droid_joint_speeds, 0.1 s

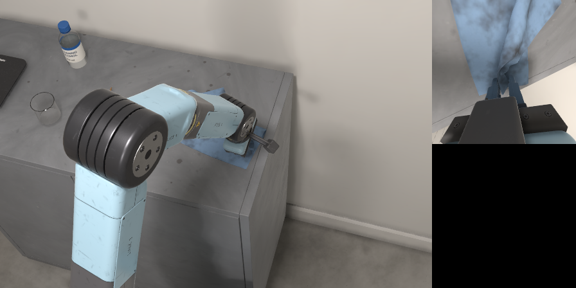R joints 109 18 6 125 5 18 -104, 31 -557 925, -3 -34 -94, -8 -94 34, 22. Camera -222 198 2132, 23 -51 -83, -95 -30 -7

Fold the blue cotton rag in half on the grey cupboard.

[0.02, -0.19, 0.01, 0.03, 0.01, 0.15, 0.00, 0.77]
